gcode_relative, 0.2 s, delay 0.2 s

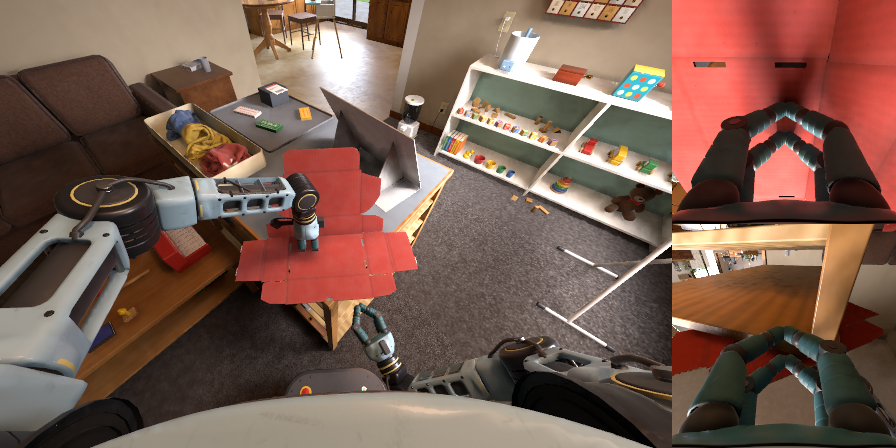R 315 -82 758, 89 42 18, -43 90 0, 0, tips 19 -5 130, 19 4 131, -19 6 131, -19 -3 131. L 492 57 837, 0 0 -100, 100 2 0, 0, tips 19 6 130, 19 -3 130, -19 -4 130, -19 6 130. Base. Head -3 53. Camera 124 -4 1416, 61 -3 -79, -5 -100 0

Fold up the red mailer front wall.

T1 G91 G1 X4.4 Y8.2 Z11.1
T2 G91 G1 X-0.4 Y0.0 Z1.7
